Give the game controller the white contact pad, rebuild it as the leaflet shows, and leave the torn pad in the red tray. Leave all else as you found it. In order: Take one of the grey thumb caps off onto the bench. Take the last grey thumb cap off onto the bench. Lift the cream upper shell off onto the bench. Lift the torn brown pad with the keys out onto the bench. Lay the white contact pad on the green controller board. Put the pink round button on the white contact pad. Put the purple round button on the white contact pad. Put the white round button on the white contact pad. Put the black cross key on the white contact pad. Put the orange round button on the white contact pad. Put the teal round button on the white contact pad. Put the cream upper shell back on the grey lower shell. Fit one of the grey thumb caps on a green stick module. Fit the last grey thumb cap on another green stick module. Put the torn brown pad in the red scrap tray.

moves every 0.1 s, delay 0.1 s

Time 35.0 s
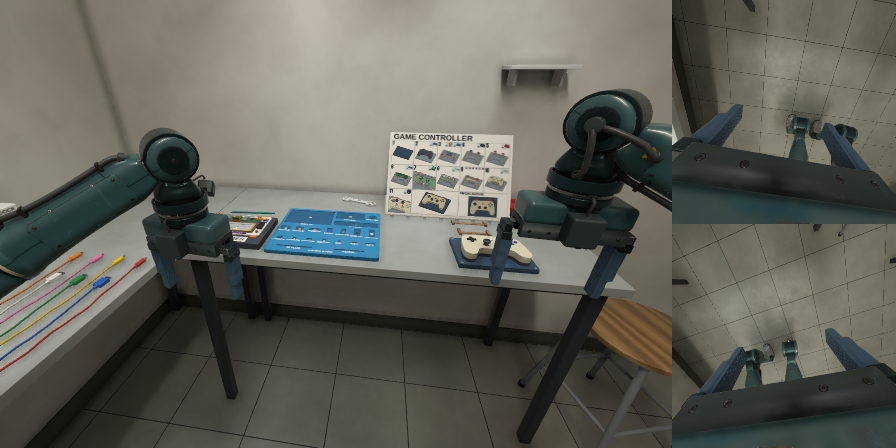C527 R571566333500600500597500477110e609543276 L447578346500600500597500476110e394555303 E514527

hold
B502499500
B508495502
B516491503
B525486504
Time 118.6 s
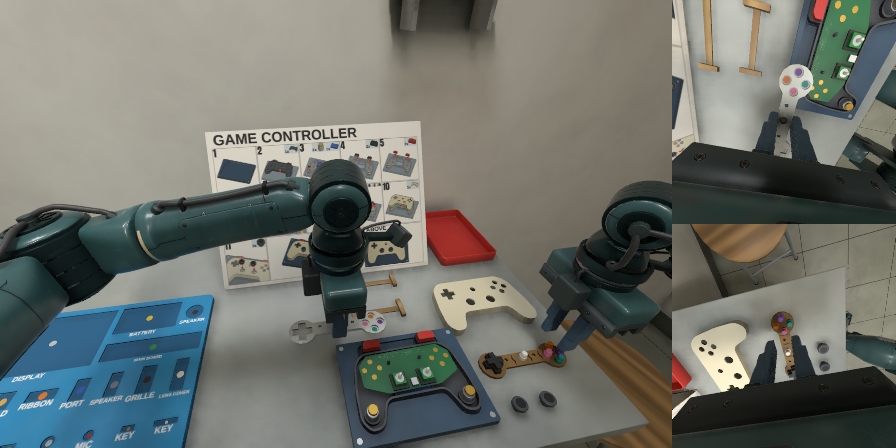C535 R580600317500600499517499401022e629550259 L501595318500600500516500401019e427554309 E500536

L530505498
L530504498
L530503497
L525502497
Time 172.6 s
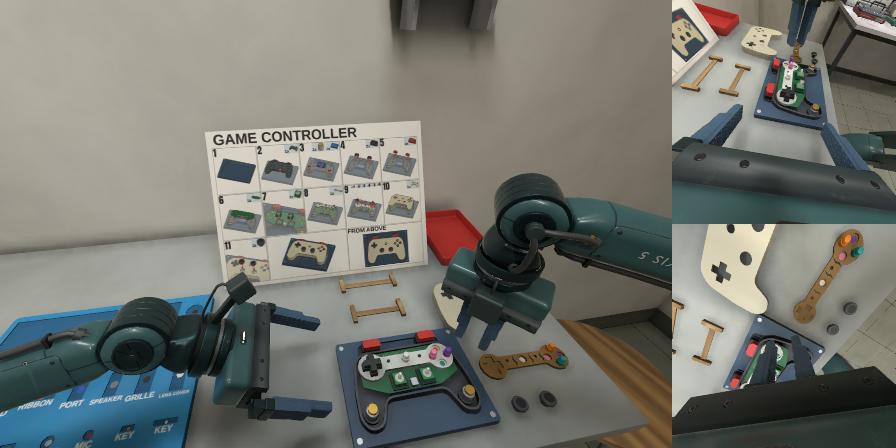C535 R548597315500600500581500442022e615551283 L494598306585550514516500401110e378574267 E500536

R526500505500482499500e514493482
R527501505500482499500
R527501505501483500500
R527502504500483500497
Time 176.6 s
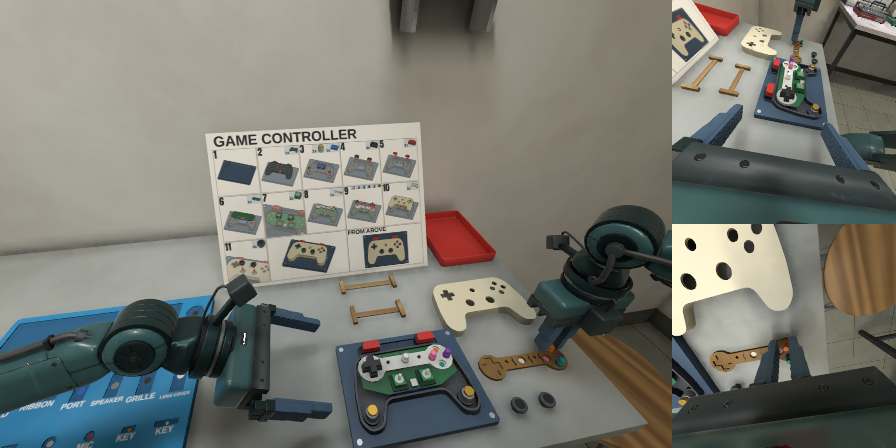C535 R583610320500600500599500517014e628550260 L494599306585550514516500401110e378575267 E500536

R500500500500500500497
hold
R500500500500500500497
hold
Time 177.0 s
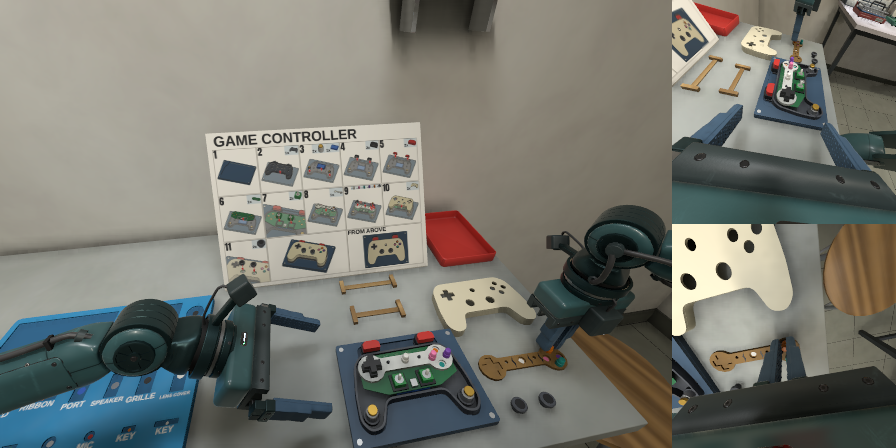C535 R583610320500600500599500517008e628550260 L494599306585550514516500401110e378575267 E500536

hold
hold
R500498500
R500495500
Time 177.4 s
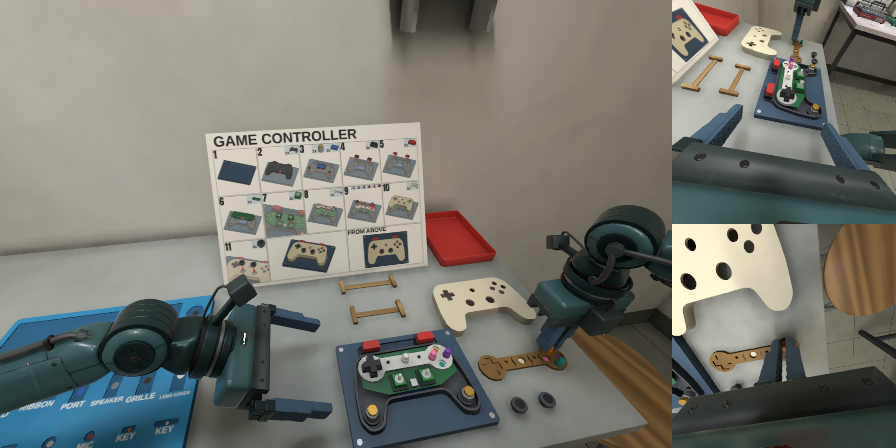C535 R583610320500600500599500517007e628550260 L494599306585550514516500401110e378575267 E500536

R500491500
R499487500
R495482501
R488480501
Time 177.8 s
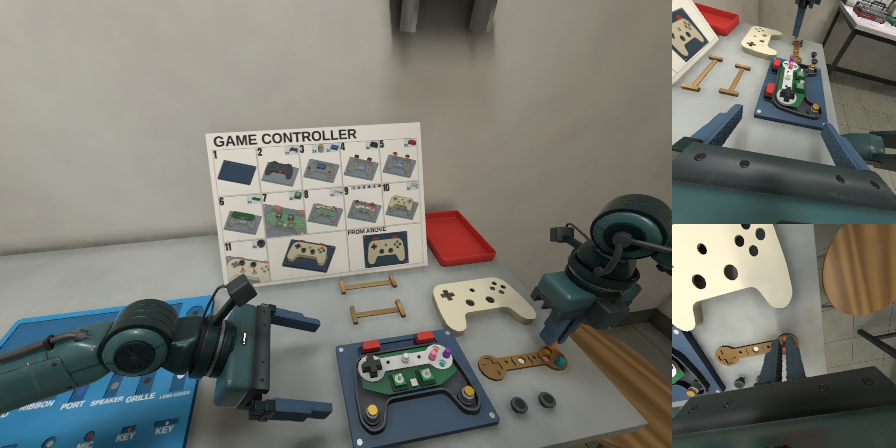C535 R582604320500600500599500517007e628549261 L494599306585550514516500401110e378575267 E500536

R478483500
R469487499
R464492498
R461497497e487501525
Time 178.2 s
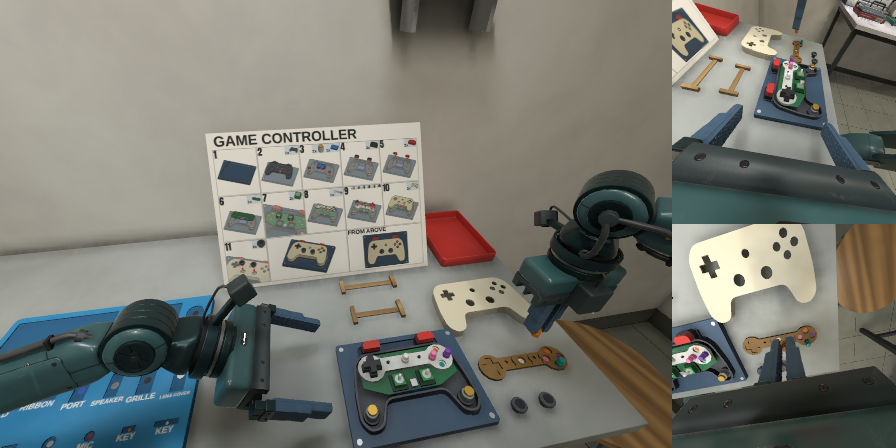C535 R571598320500600500599500517007e626549266 L494599306585550514516500401110e378575267 E500536

R459498495
R458498495500499500500
R458498496
R459498496
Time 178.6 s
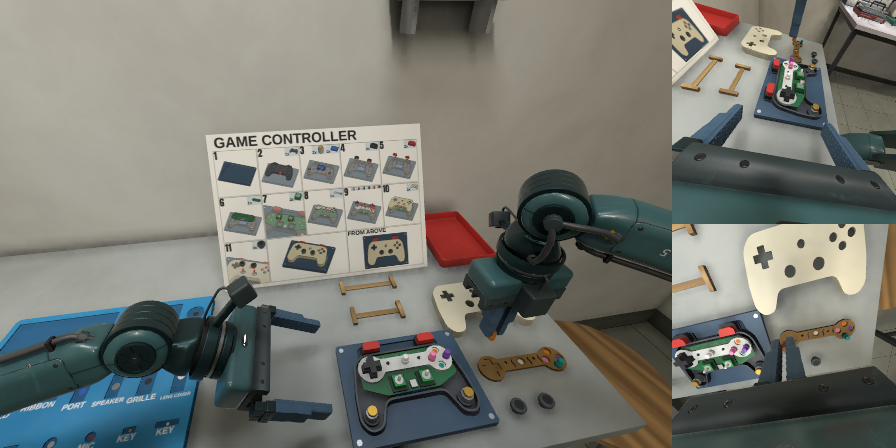C535 R551598318501600500598499518007e616552282 L494599306585550514516500401110e378575267 E500536

R463500497e479500525
R469503498
R478506498500499501500
R486508498
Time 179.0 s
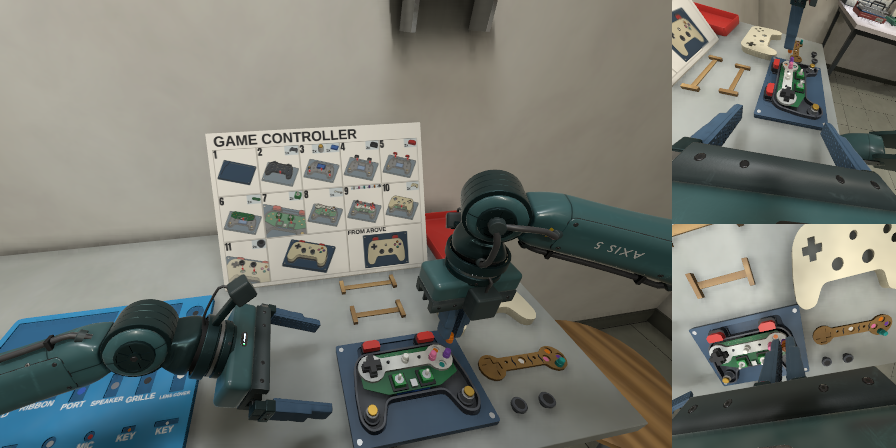C535 R538598317501600500598499518007e609551290 L494599306585550514516500401110e378575267 E500536

R494508500
R499508501
R500508501
R500506501
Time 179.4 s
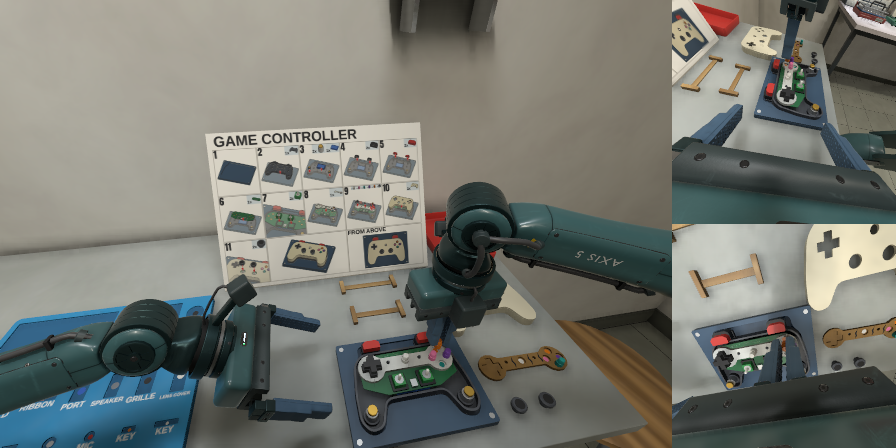C535 R536601317500600500598500519007e606553292 L494599306585550514516500401110e378575267 E500536

hold
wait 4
R500501500
hold
hold
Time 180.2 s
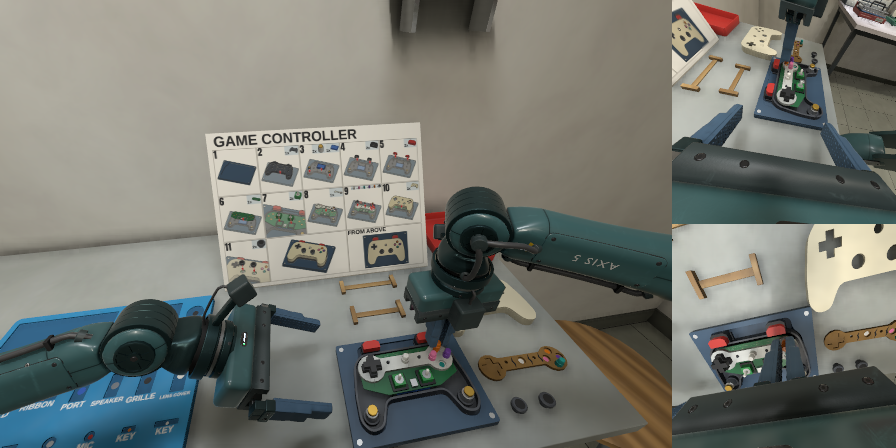C535 R536603317500600500598500519007e606554292 L494599306585550514516500401110e378575267 E500536

R499501500
hold
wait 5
R500501500
R500502500
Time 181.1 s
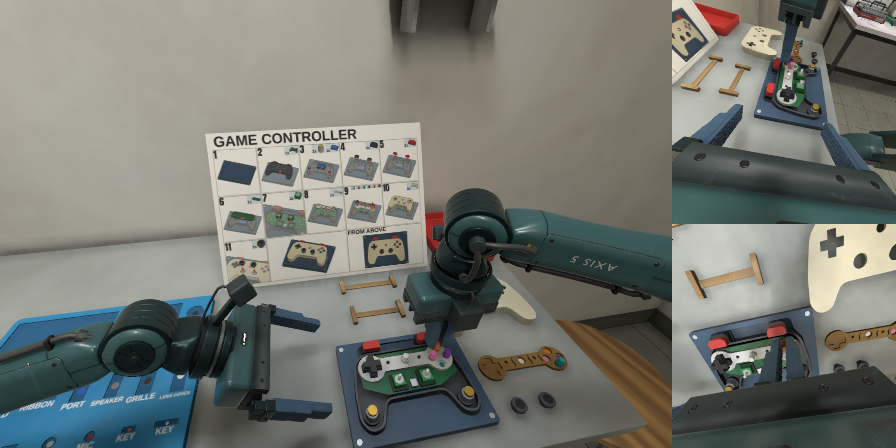C535 R535603317500600500598500519007e606554292 L494599306585550514516500401110e378575267 E500536

R499503500
R499503500
R500504500
hold
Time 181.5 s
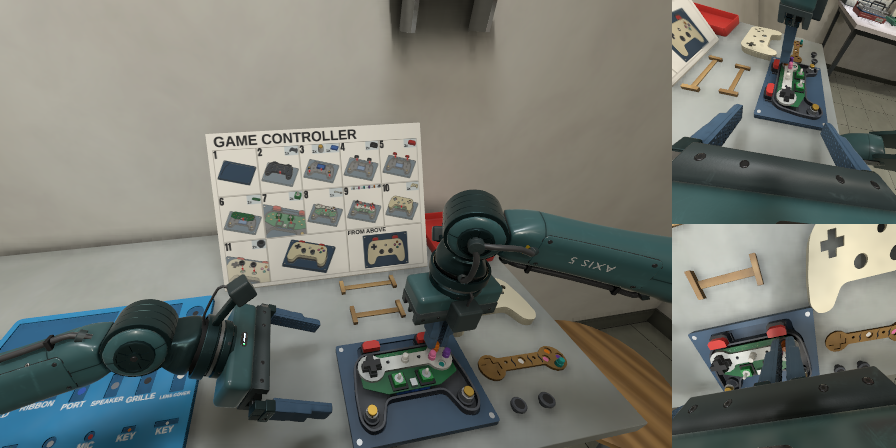C535 R535603317500600500598500519007e606554292 L494599306585550514516501401110e378575267 E500536

R500502500
hold
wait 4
R500502500500500500508
hold
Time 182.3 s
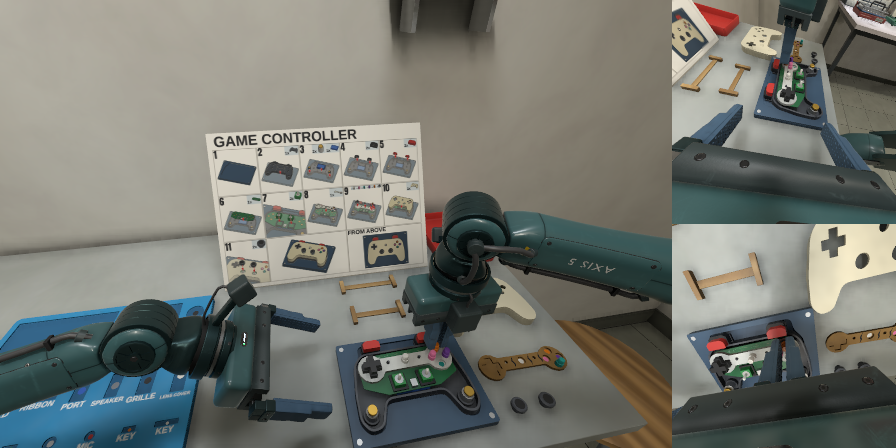C535 R535604317500600500598500519009e606555292 L494599306585550514516500401110e378575267 E500536

hold
hold
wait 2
R500497500
R500493500
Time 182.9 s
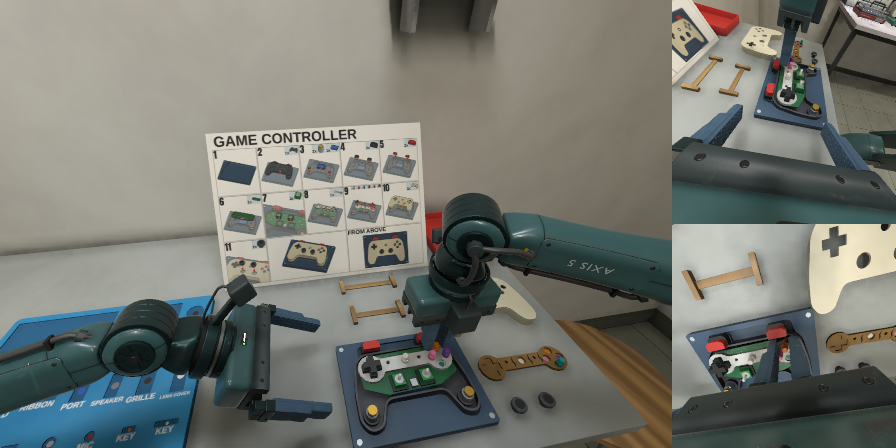C535 R535604317500600500598500519015e606555292 L494599306585550514516500401110e378575267 E500536

R501490500
R504488500
R516488500
R530490499
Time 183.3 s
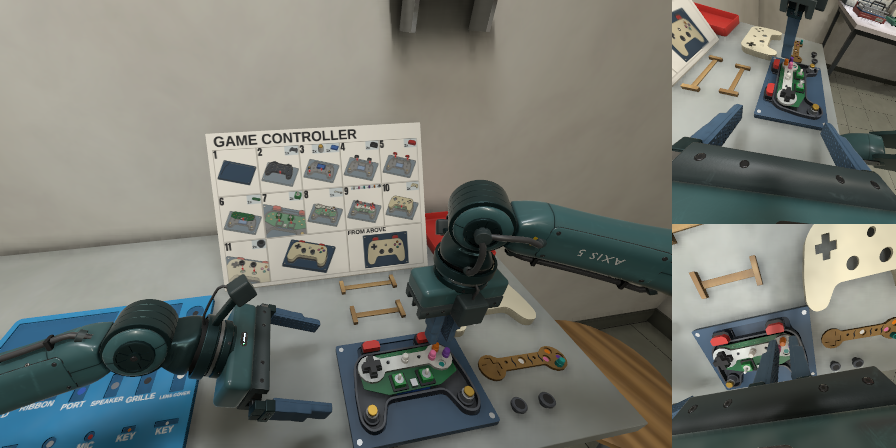C535 R537600317500600500598500519015e607553291 L494599306585550514516500401110e378575267 E500536

R541496496500501500500
R545501493500501500504
R547503493
R546503494
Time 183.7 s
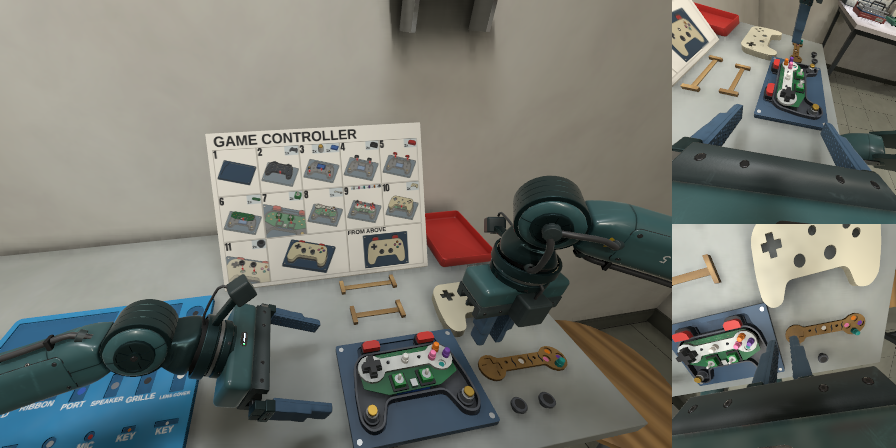C535 R555598315500600500598500518019e618551279 L494599306585550514516500401110e378575267 E500536

R546503495500501500497
R544504496
R539507497
R533511498
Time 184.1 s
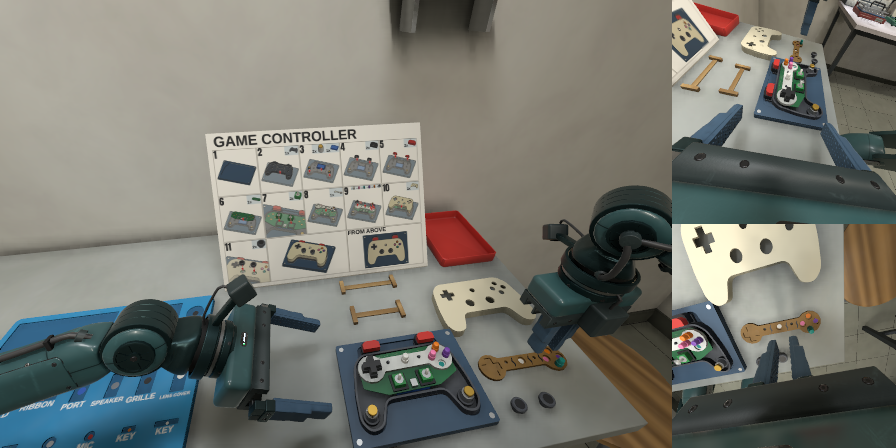C535 R575600313499600501599500517016e628549261 L494599306585550514516500401110e378575267 E500536

R523513499500500499500
R513513499
R506512499
R502509500
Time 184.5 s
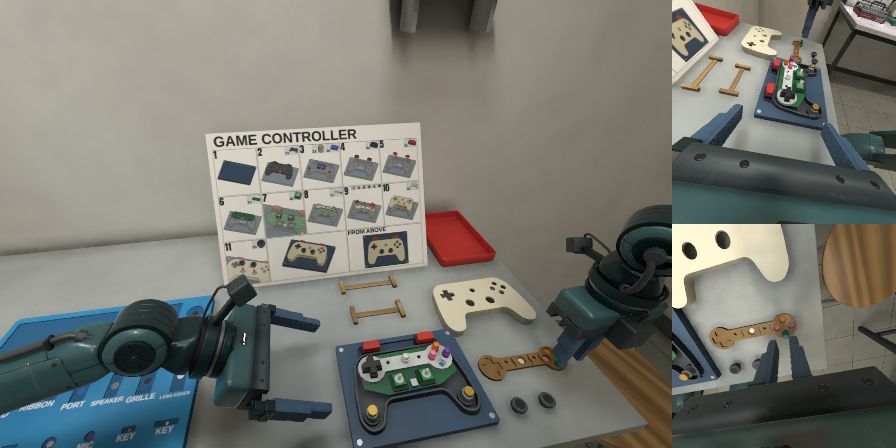C535 R584606312500600500599500517016e630548254 L494599306585550514516500401110e378575267 E500536

R500505500
hold
hold
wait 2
R501501500
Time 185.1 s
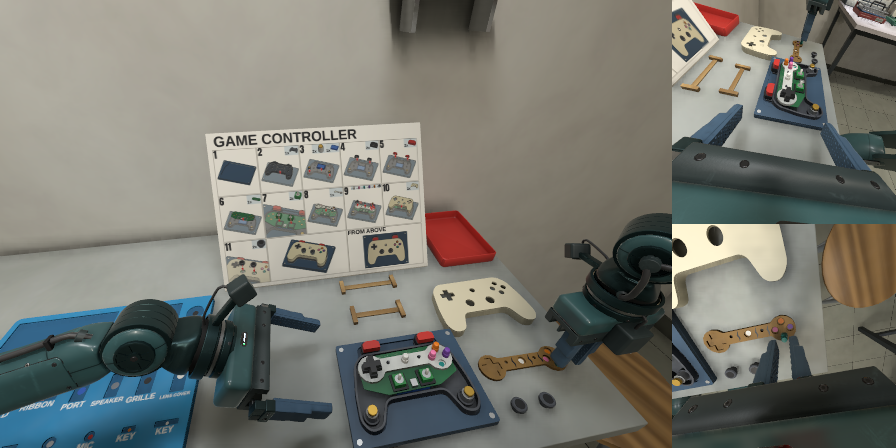C535 R584608312500600500599500517016e630548253 L494599306585550514516500401110e378575267 E500536

R501503499
R501504499
R501505499
R501505499
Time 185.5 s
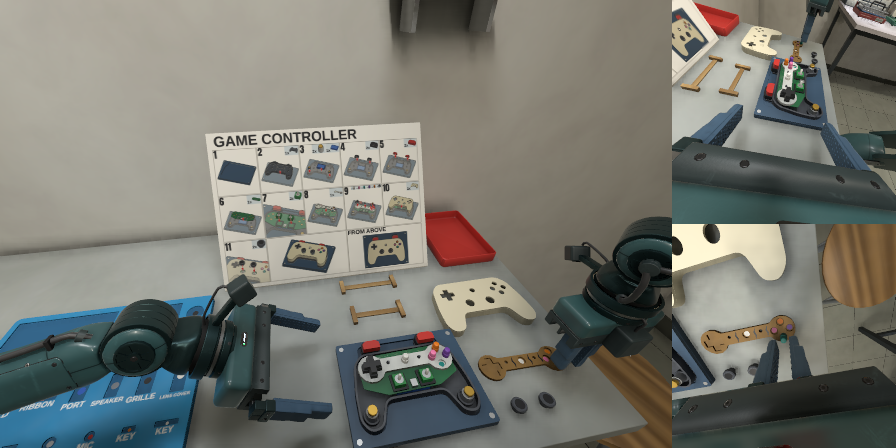C535 R584609312500600501599500517016e631548253 L494599306585550514516500401110e378575267 E500536

R501503498
R500502499
hold
R500500500
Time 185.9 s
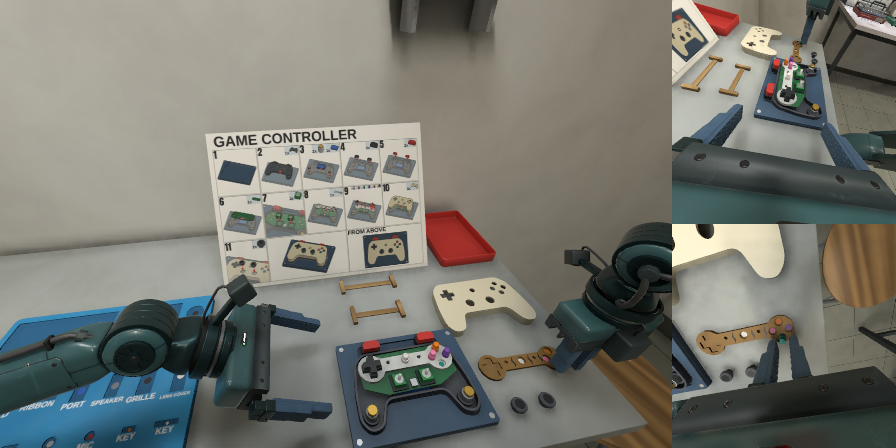C535 R584610312500600501599500517016e631549252 L494599306585550514516500401110e378575267 E500536

hold
R500499500500500500497
hold
R500500500500500500497
hold
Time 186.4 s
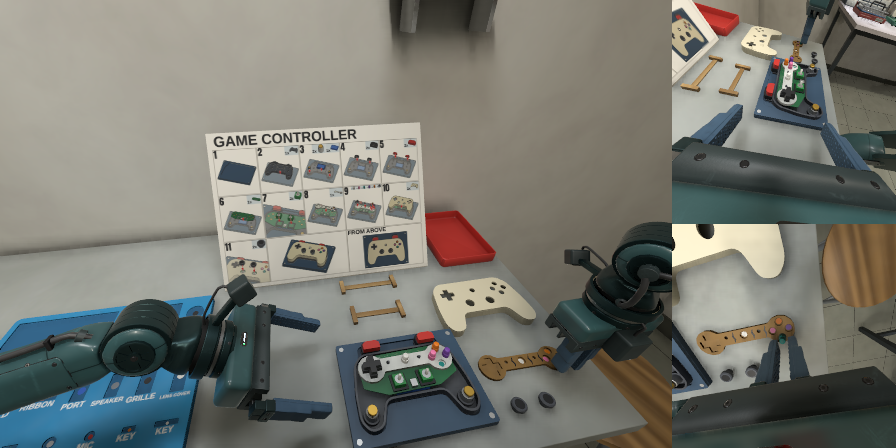C535 R584610312500600500599500517010e631548252 L494599306585550514516500401110e378575267 E500536

R500500500500500500497
hold
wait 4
R500499500
R500496500
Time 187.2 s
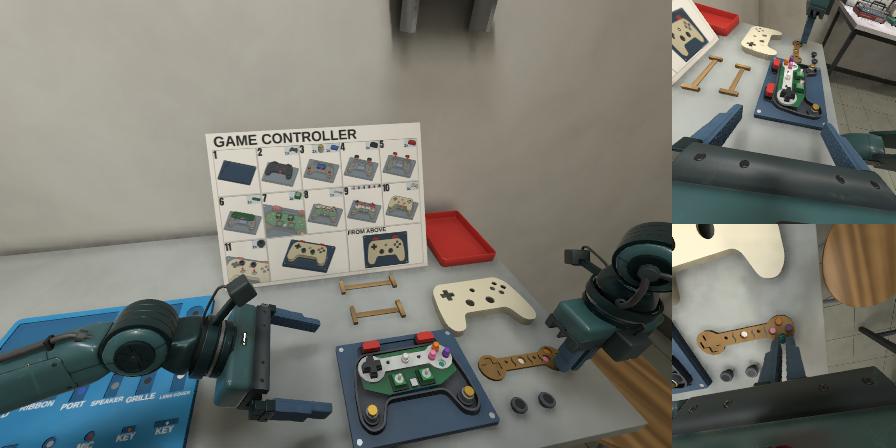C535 R584610312500600500599500517008e631548252 L494599306585550514516500401110e378575267 E500536

R499491500
R498487500
R494483500
R488480500
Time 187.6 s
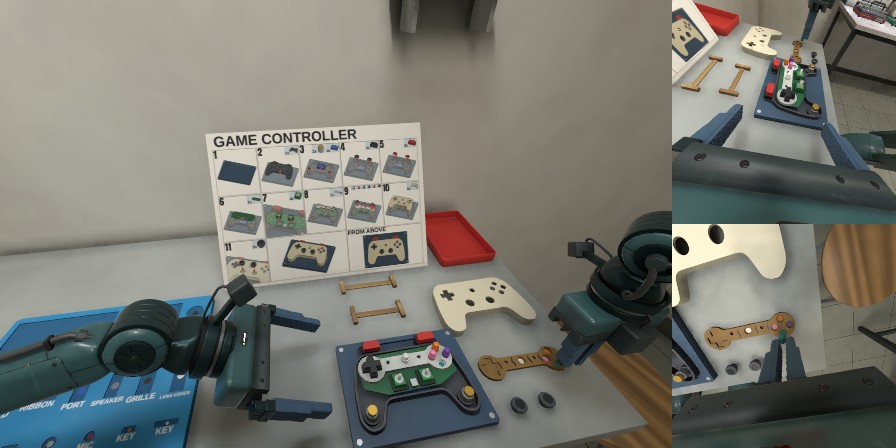C535 R584605312500600501599500517008e631548252 L494599306585550514516500401110e378575267 E500536

R480482500
R473487499
R466493499e492501525
R461497498500499500500
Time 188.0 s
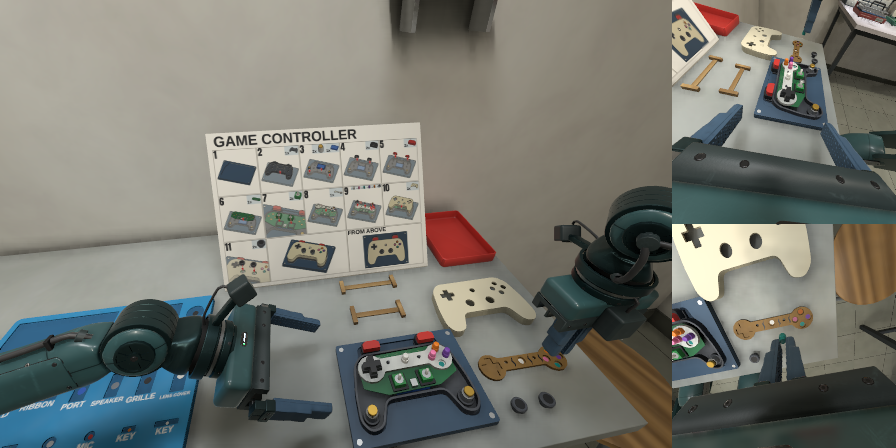C535 R574599311500600501599500517008e629548258 L494599306585550514516500401110e378575267 E500536

R460499497
R459500497
R458498498
R457497499500499500500
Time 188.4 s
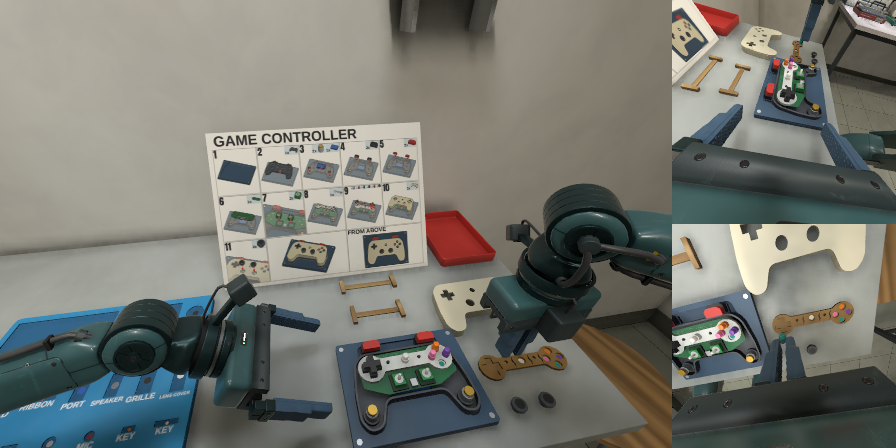C535 R556598310501600501598499518008e623550272 L494599306585550514516500401110e378575267 E500536

R461499499e476502532
R468502499
R476504499500500501500
R484507498
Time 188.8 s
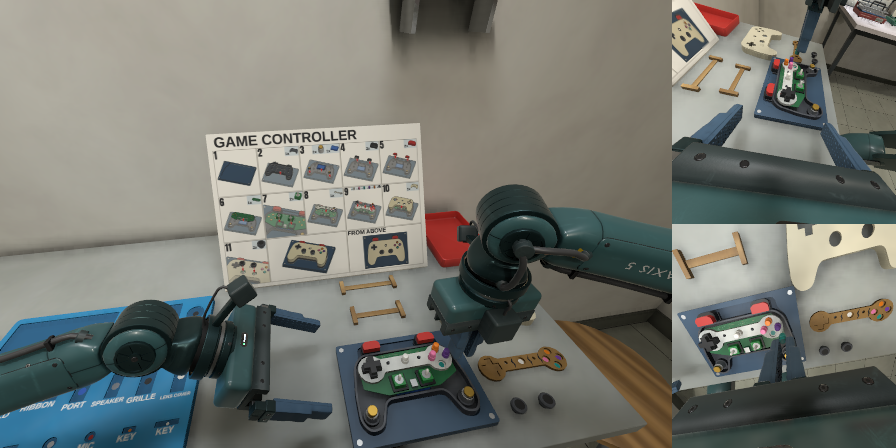C535 R540598310501600501598499519008e612552286 L494599306585550514516501401110e378575267 E500536

R492508498
R498508499
R500507499
R501505499
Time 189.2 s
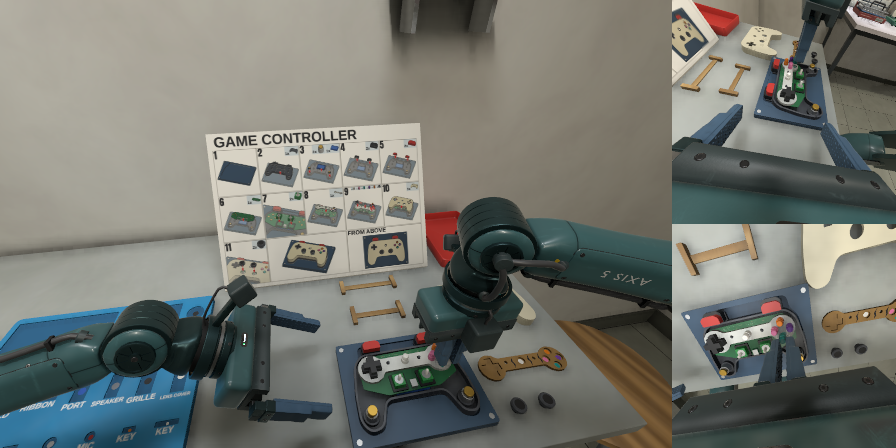C535 R537602309500600501598500519008e609554289 L494599306585550514516500401110e378575267 E500536

R500503500
hold
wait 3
R501500499
R501501499
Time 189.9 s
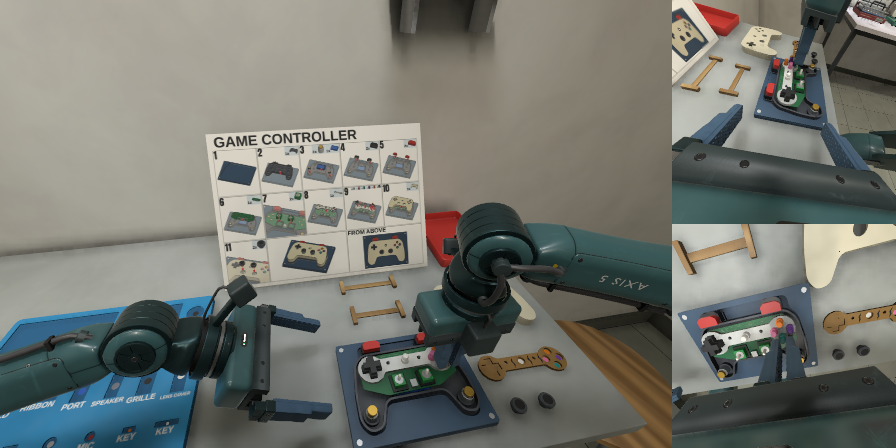C535 R537603309500600501598500519008e609555289 L494599306585550514516500401110e378575267 E500536

R500501499
R500501498
hold
hold
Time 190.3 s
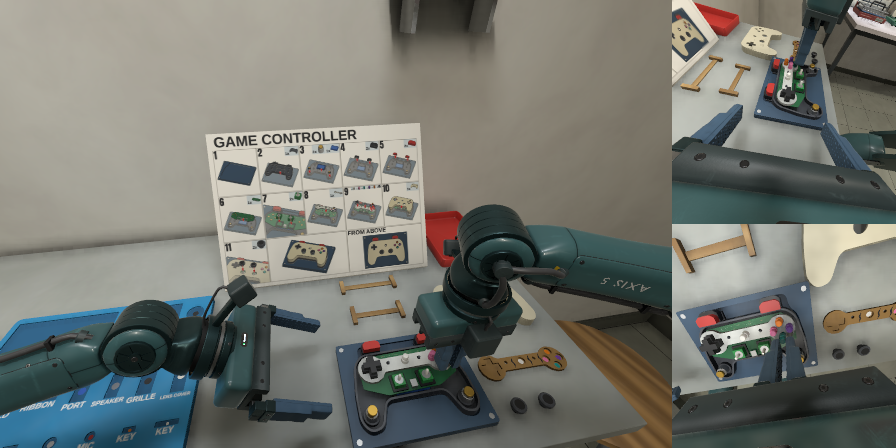C535 R537603308500600501598500519008e610555288 L494599306585550514516500401110e378575267 E500536

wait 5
R501500501
hold
R501500500
hold
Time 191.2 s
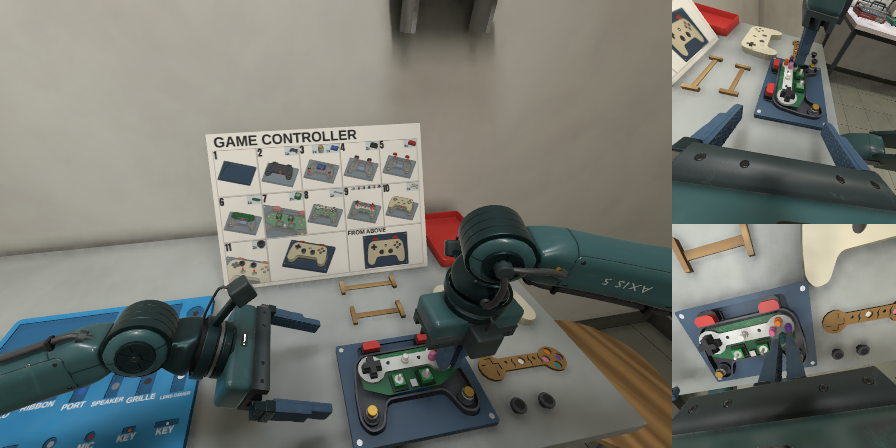C535 R537603308500600501598500519007e610555288 L494599306585550514516500401110e378575267 E500536

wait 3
R500501500
R501501501
R500502501
R499503500
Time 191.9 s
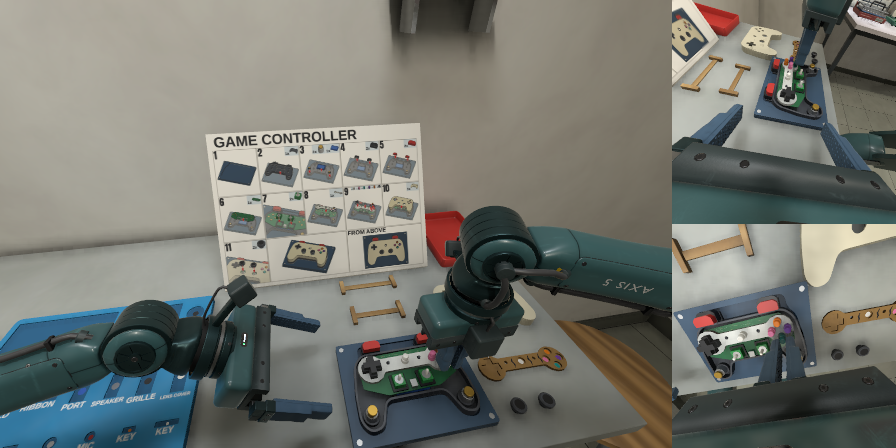C535 R538603309500600501598500519007e610555288 L494599306585550514516500401110e378575267 E500536

R500503499
R500504499
hold
R500505499
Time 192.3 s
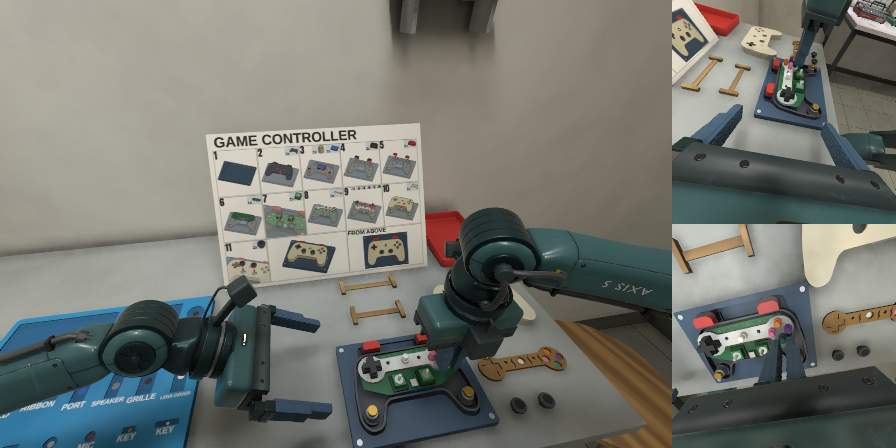C535 R537604309500600501598500519008e610555288 L494599306585550514516501401110e378575267 E500536

hold
hold
hold
hold
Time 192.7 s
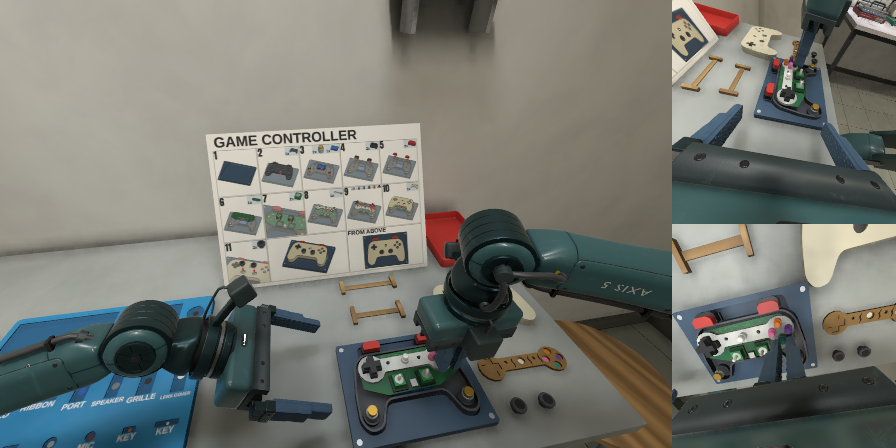C535 R537604309500600501598500519008e610555288 L494599306585550514516500401110e378575267 E500536

hold
R501503499499500500507
hold
hold
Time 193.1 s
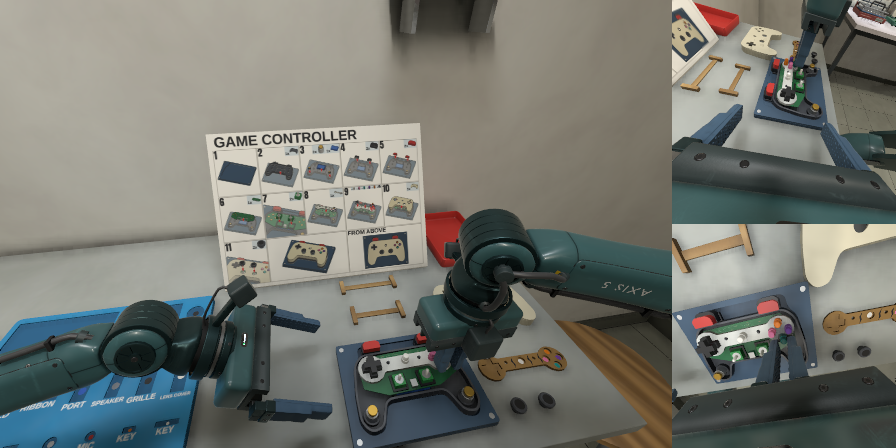C535 R538604308500600501598500519015e610555288 L494599306585550514516500401110e378575267 E500536

R500501500
hold
hold
hold
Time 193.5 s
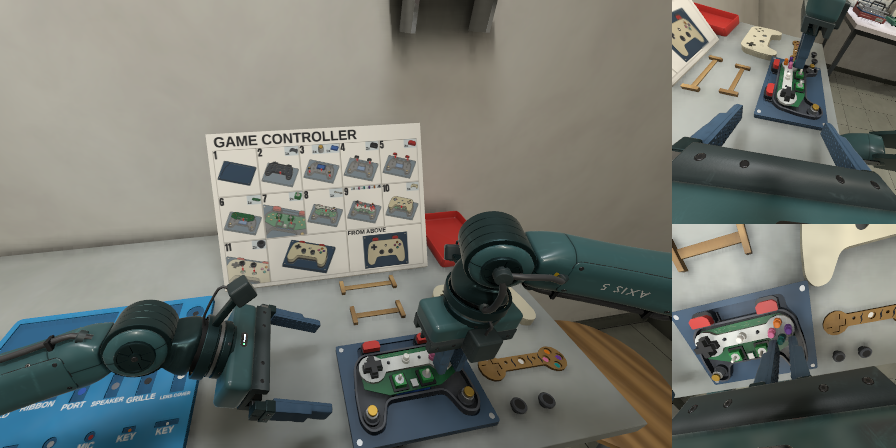C535 R538605308500600500598500519015e610556288 L494599306585550514516500401110e378575267 E500536

hold
R500496500
R500492500500500500508
R500488501500503500500
R501486503500506500510
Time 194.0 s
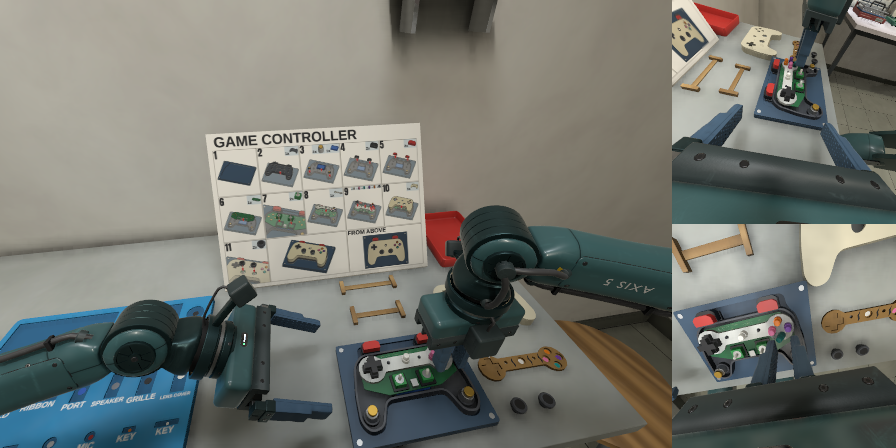C535 R538603308500600500598500518023e610555288 L494599306585550514516500401110e378575267 E500536

R501487505500508500500
R500491504500508500500
R500495502
R500498501500501500500
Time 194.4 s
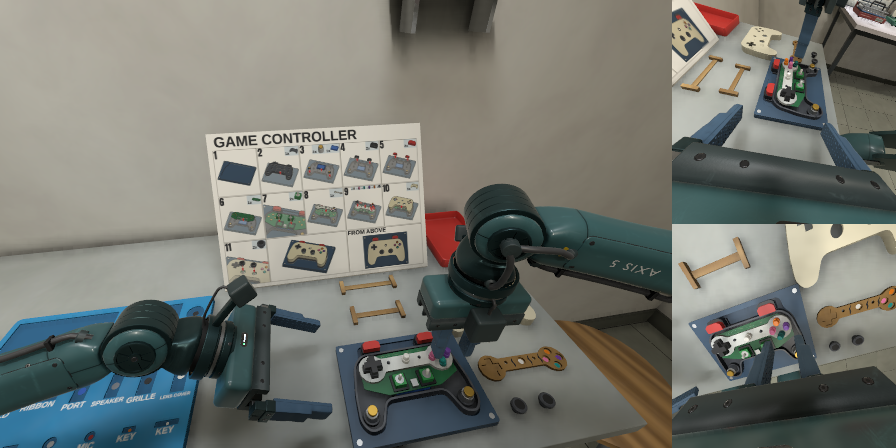C535 R538598310500600500600500507030e610552289 L494599306585550514516500401110e378575267 E500536

hold
hold
hold
R499503498500497500497
R499506496500494500500
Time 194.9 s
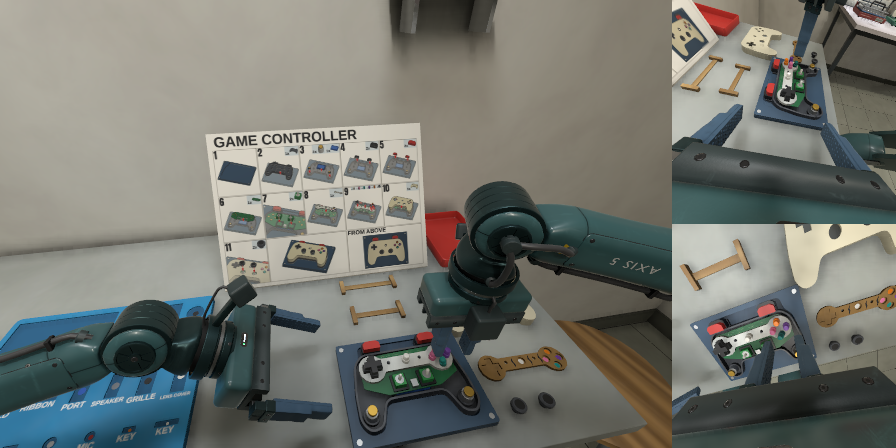C535 R538597310500600500600500508028e610552289 L494599306585550514516500401110e378575267 E500536

R499507495500492500497
R499508495500492500500
R499508497
R499508500
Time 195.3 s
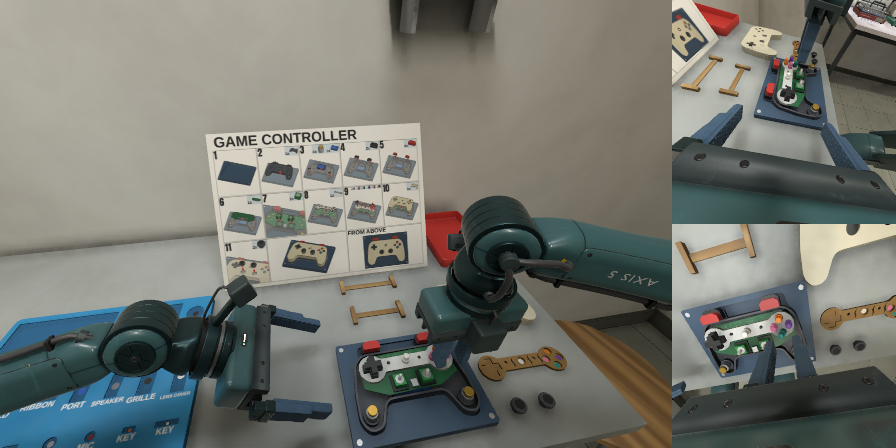C535 R537601308500600500598500519024e610554289 L494599306585550514516500401110e378575267 E500536

R500507501
R500506501
R500505500500500500503
R499504500
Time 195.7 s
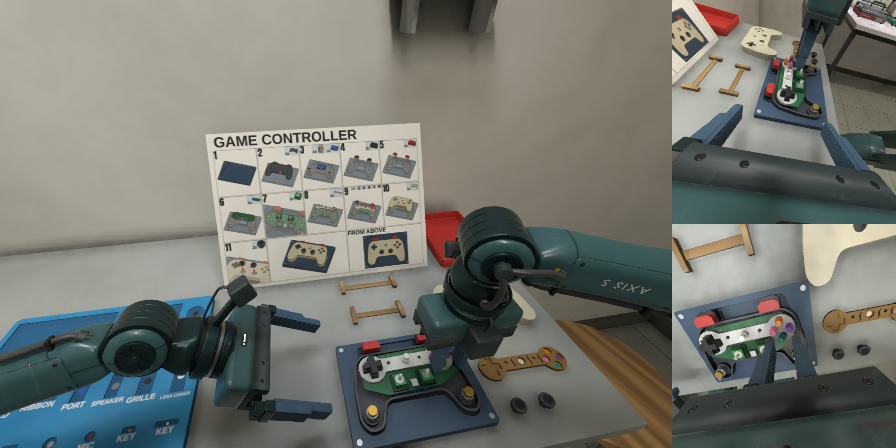C535 R537604308500600500598500519024e610555288 L494599306585550514516500401110e378575267 E500536

R500503500500500500497
R500501500
hold
hold
hold
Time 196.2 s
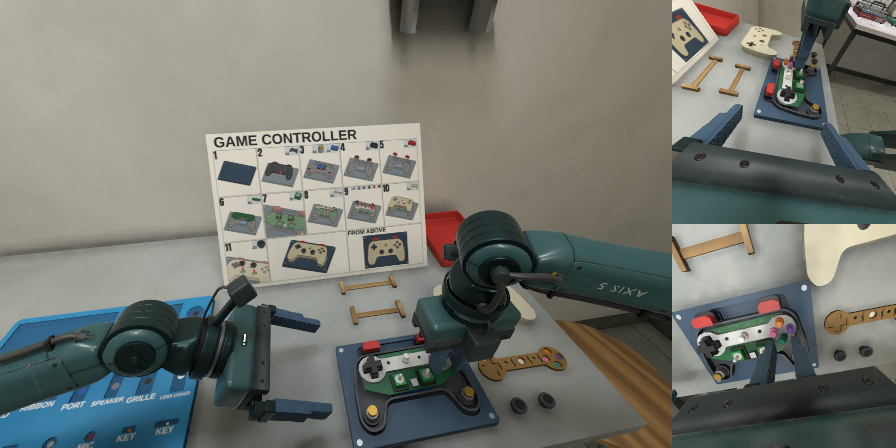C535 R537605308500600500598500519022e609556288 L494599306585550514516500401110e378575267 E500536

R501500500500500500497
R501500500500500500496
hold
R501501500500500500497
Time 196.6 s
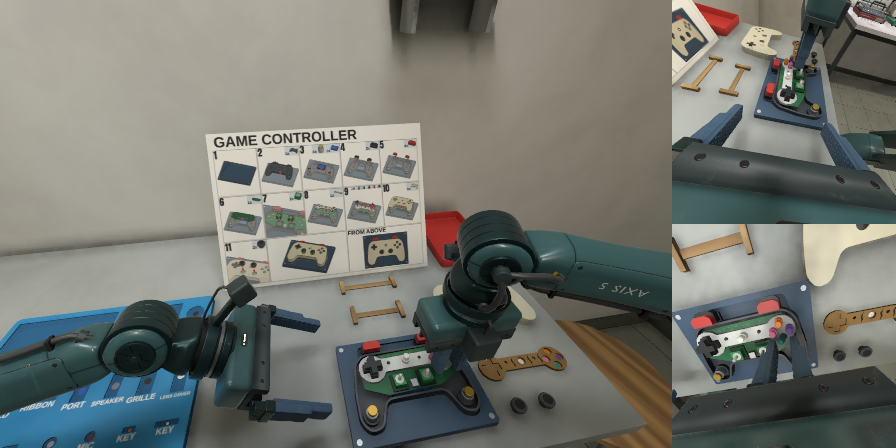C535 R537605308500600500598500519018e610556288 L494599306585550514516500401110e378575267 E500536

hold
hold
hold
hold
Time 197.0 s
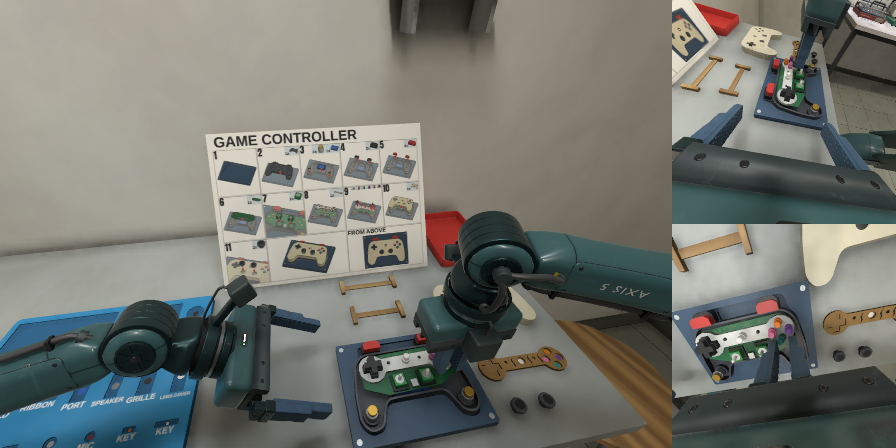C535 R537605308500600500598500519015e610556288 L494599306585550514516500401110e378575267 E500536

R500500500500500500497
R500500500500500500509
R500500500500500500497
hold
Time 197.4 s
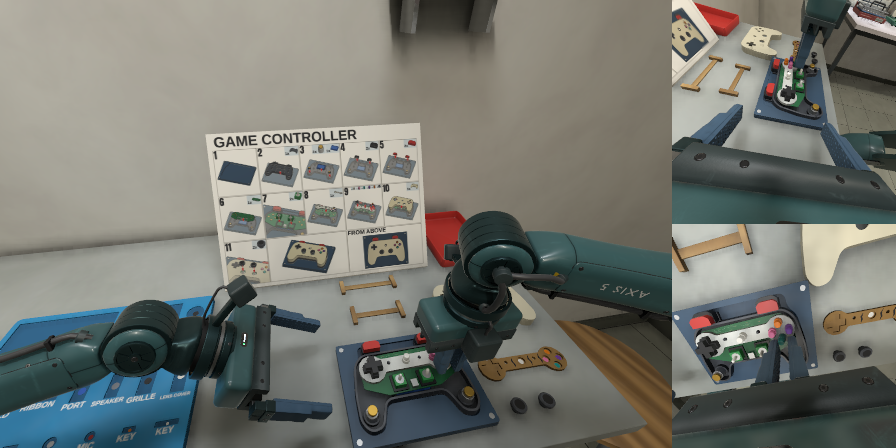C535 R537605308500600500598500519014e610556288 L494599306585550514516500401110e378575267 E500536

hold
R500500500500500500497
hold
hold
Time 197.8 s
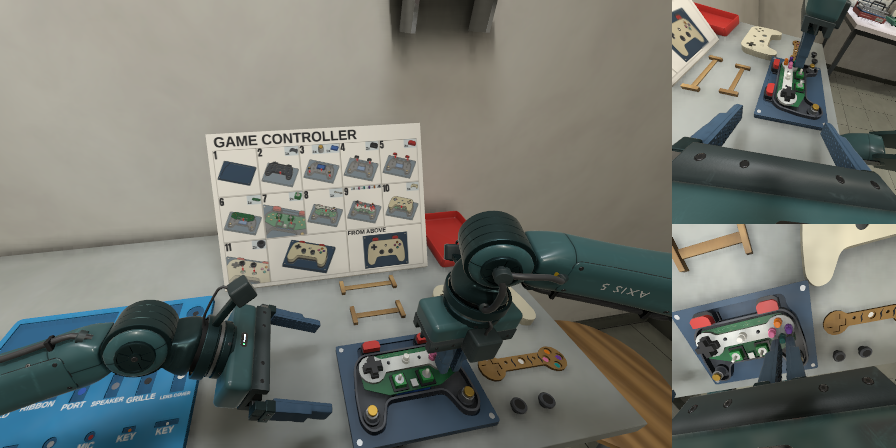C535 R537605308500600500598500519007e610556288 L494599306585550514516500401110e378575267 E500536

hold
hold
R499501500
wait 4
R500501500500500500508
hold
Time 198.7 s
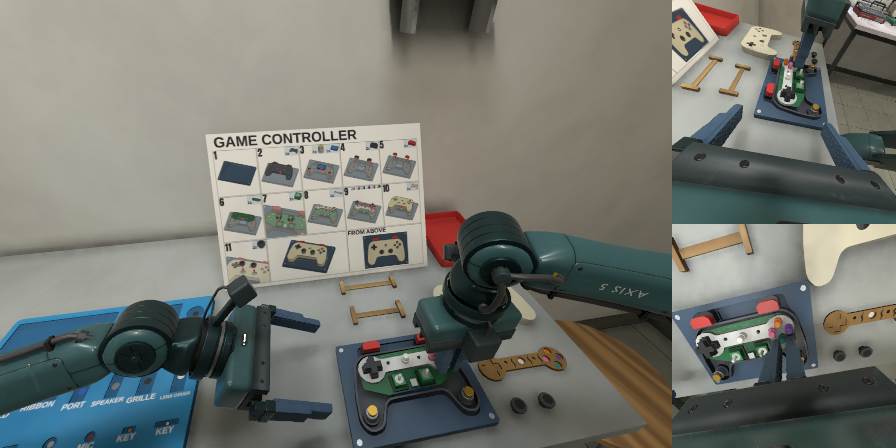C535 R537605308500600501598500519007e610556288 L494599306585550514516500401110e378575267 E500536

hold
hold
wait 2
R500496500
R500491500500500500509
